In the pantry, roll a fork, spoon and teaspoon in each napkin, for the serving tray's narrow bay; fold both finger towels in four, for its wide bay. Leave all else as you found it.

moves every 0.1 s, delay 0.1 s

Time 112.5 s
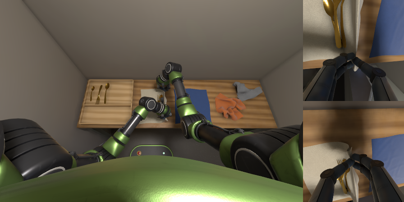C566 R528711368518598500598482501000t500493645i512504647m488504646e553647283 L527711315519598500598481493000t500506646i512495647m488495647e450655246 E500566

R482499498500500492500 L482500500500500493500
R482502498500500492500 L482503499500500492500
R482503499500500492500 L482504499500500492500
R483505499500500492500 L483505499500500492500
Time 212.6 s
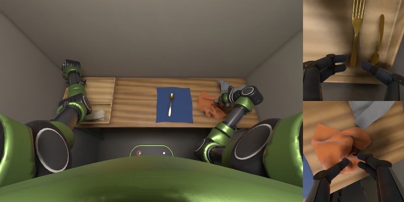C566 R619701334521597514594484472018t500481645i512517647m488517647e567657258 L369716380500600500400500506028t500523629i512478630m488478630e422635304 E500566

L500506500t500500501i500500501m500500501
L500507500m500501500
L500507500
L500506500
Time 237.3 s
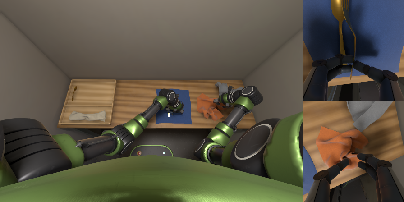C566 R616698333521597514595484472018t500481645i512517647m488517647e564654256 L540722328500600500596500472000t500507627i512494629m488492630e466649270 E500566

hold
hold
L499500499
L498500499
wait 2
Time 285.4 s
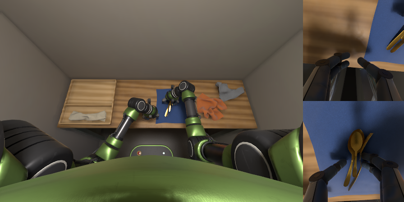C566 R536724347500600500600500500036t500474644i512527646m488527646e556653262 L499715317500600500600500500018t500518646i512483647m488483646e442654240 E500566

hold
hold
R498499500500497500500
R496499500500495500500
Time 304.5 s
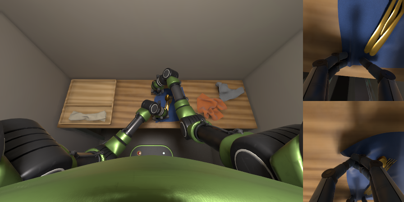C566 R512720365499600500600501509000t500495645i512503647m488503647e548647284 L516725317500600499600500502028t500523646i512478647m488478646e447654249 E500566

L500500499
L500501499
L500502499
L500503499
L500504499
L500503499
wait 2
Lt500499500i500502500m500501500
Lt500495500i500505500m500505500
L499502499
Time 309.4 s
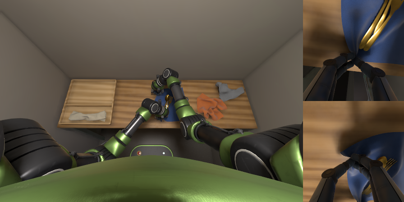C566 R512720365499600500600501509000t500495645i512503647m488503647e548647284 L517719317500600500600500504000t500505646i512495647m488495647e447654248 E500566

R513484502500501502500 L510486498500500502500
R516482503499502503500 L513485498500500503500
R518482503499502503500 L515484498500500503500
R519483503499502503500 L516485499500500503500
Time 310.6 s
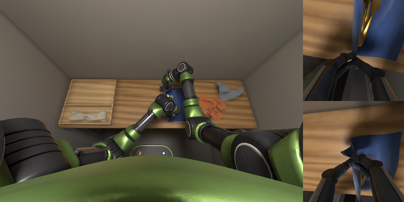C566 R527708368489599500599511503000t500495645i512503647m488503647e554648282 L529709316489599500599511504000t500505646i512495647m488495647e455654256 E500566

hold
hold
hold
R502501498500500501500 L502501499500500501500
R506503498500501503500 L506503499500501502500
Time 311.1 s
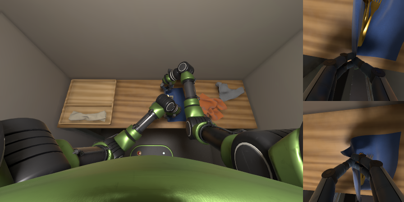C566 R527707368489599500599511504000t500495645i512503647m488503647e555648282 L530709316489599500599511504000t500505646i512495647m488495647e455654256 E500566

R511507497500501506500 L511505499500501505500
R516509498500501508500 L515508499500501506500
R518511499500501509500 L518510500500501508500
R519511500500501509500 L518512499500501508500
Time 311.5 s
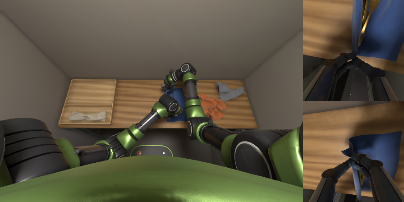C566 R530709367484599500599516503000t500495645i512503647m488503647e556648282 L532710316485599500599515503000t500505646i512495647m488495647e459653259 E500566

R518513500500501510500 L517514500500501508500
R517514499500501510500 L515515499500501508500
R515516499500501511500 L513516499500501508500
R513517499500501511500 L512516499500501509500
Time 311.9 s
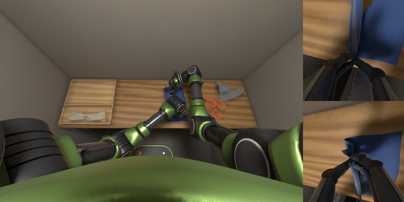C566 R535713367474597499596526502000t500495645i512503647m488503647e559647283 L537715316476597500597524502000t500505646i512495647m488495647e465651263 E500566

R512518499500501511500 L511516499500501509500
R511519499500501511500 L511516499500501508500
R510516499500501510500 L508514499500501507500
R507513499500501508500 L506511499500501505500
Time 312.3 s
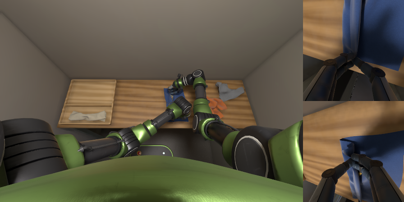C566 R539719367462593499593538501000t500496645i512503647m488503647e563645287 L541720316467594500594533500000t500505646i512495647m488495647e473648267 E500566

R504507499 L503507499
hold
hold
hold
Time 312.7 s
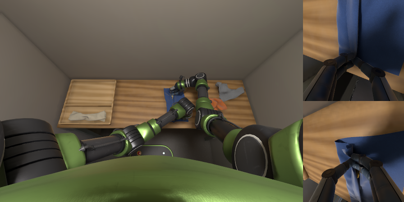C566 R541722367456590500590544500000t500496645i512503647m488503647e565643291 L542723316462593500593538500000t500505646i512495647m488495647e477646269 E500566

hold
hold
hold
hold
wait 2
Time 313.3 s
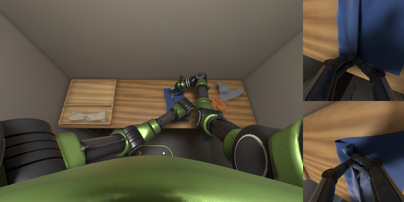C566 R541722367456590500590544500000t500496645i512503647m488503647e565643291 L543723316462593500593538500000t500505646i512495647m488495647e477646269 E500566

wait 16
Rt500514492i500489494m500489494 Lt500484491i500512494m500512494
Rt500503496i500499497m500499497 Lt500495496i500502497m500502497
Rt500490499i500511499m500511499 Lt500509499i500490499m500490499
Rt500484501i500515500m500516500 Lt500515500i500486500m500486500
Rt500483502i500517501m500517501 Lt500517501i500484501m500485501
Rt500490501i500510501m500510501 Lt500510501i500491501m500491501
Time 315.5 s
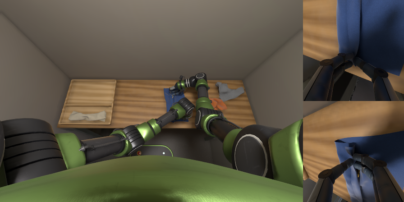C566 R541722367456590500590544500005t500488644i512510646m488510645e565643291 L543723316462593500593538500006t500511645i512489646m488489646e477646269 E500566

R499500499t500497500m500507501
hold
Rm500504501 Lt500499500
hold
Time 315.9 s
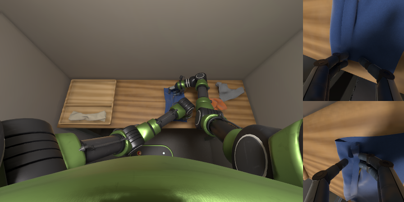C566 R541723367456590500590544500023t500479645i512520646m488519646e565643291 L543723316462593500593538500024t500521646i512480647m488480647e477646269 E500566

hold
hold
hold
Rm500503502
R500498499 L499499499
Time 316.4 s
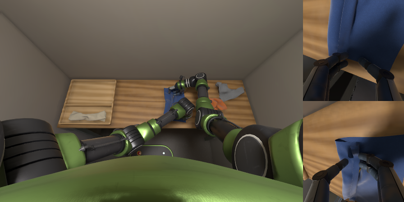C566 R541723368456590500590544500023t500479645i512520646m488520646e565643291 L543723316462593500593538500023t500520646i512480647m488480647e477646269 E500566

R502494499500500497500 L501495498500500498500
R505489500500500494500 L504490498500500495500
R510483501500499489500 L510483499500500490500
R515479502500499484500 L516480500500500486500
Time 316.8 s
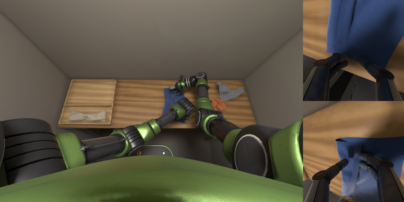C566 R542721368458591500591542500024t500479645i512520646m488521647e565644290 L543722316464593500593536500023t500520646i512480647m488480647e477647268 E500566

R521481504501498481500m500499499 L522482503500500483500
R525488506501497478500m500498499 L527488505500500482500
R527497507501495478500 L530496506500500482500
R527504507501494478500m500498499 L531502506500499482500
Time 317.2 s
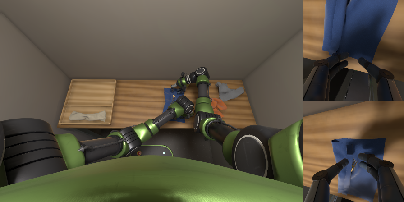C566 R548716369475597500597525502024t500479645i512520646m488521647e563645287 L550717317479598500598521500023t500520646i512480647m488480647e474648267 E500566

R522508506501495482500 L525507504500499485500
R516510504500496486500m500499500 L517509503501499488500
R508507503500497491500 L509507501
R503504501 L503503500501500496500
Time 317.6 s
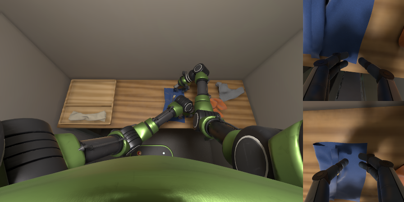C566 R557718371495600499600505507023t500479645i512520646m488520646e562644289 L559719319496600500600504500023t500520646i512480647m488480647e474647268 E500566

hold
R500500499 L499500499
hold
hold
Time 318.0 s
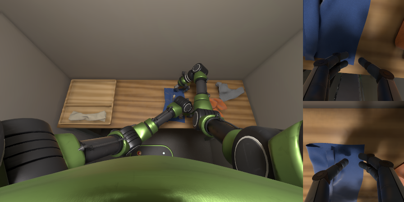C566 R558720372500600499600500509023t500479645i512520646m488519647e562644290 L560720319499600500600501500023t500520646i512480647m488480647e474647268 E500566

R500501499500501500500 L498501499500501500500
R500503499500502500500 L496503499
R501506498500503500500 L493506498500502500500
R502508499500504500500 L490508497500503500500
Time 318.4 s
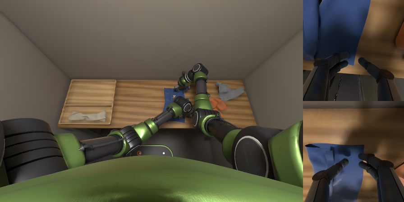C566 R558720372500600499600501508023t500479645i512520646m488519647e562644290 L560720319499600500600501500023t500520646i512480647m488480647e474647268 E500566

R502510499500505500500 L489510497
R502510499501505500500 L488510498500503500500
R502509499501505500500 L490509499
R501507499 L492507499500502499500
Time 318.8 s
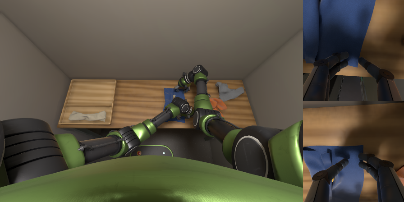C566 R559723372499600499600501503023t500479645i512520646m488519647e563644291 L557723319499600500600501497023t500520646i512480647m488480647e472648268 E500566

hold
R500501499500501500500 L496502498500501500500
hold
hold
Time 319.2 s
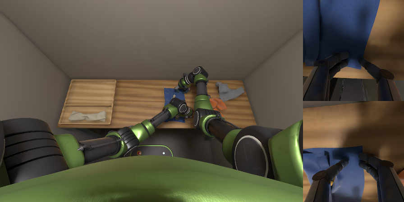C566 R559725372499600500600501500023t500479645i512520646m488519647e563644290 L555725319500600500600500495023t500520646i512480647m488480647e471649267 E500566

R499499499
Lt500501500
hold
hold
R498499499
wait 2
L499500500
R499501499 L499501500
R499502499 L499502499
R499503499 L499503499
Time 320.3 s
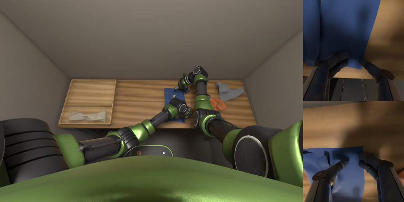C566 R559725372499600500600501500023t500479645i512520646m488519647e563644290 L555725318499600500600501495024t500521645i512480647m488480647e471649267 E500566

R499503499
hold
Ri500500501 Li500501500
Lm500501500
